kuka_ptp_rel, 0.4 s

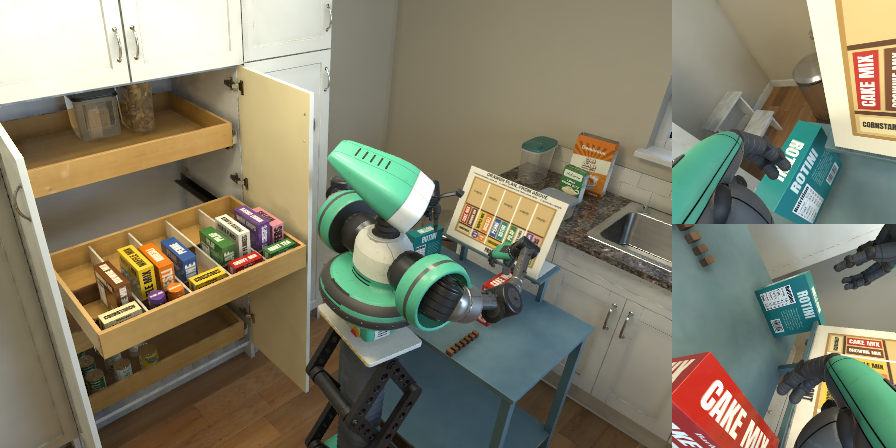R joints 62 2 -49 47 72 -58 -86, 630 73 1020, 48 10 -87, -19 98 1, 65, tips 15 7 125, 24 87 126, 6 87 125, -10 40 66, -21 39 60. L joints 70 63 -72 97 44 -84 94, 552 384 1073, 12 -7 -99, -55 -84 0, 66, tips 15 -7 125, 23 -87 126, 6 -88 126, -10 -41 66, -21 -39 59. Torso joints 389. Base. Camera -797 -1000 2153, 47 73 -50, 85 -52 4

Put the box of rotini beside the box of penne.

R: PTP_REL {A1 0.24, A2 -0.58, A3 0.02, A4 -1.11, A5 0.06, A6 0.22, A7 -0.50}
R: GRIP(65.6)
L: PTP_REL {A1 0.00, A2 -6.61, A3 0.69, A4 -15.61, A5 -2.36, A6 -2.61, A7 5.25}
L: GRIP(65.6)
